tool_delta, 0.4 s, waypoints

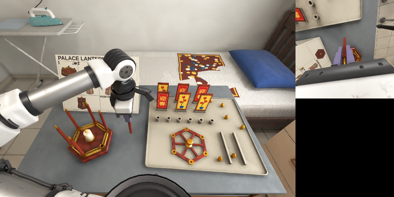R -71 433 311, 0 100 1, 0 1 -100, 11. Base. Head 0 47. Camera 645, 0 73 68, 100 0 0

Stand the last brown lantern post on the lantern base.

R388531510500499500489 B500500500
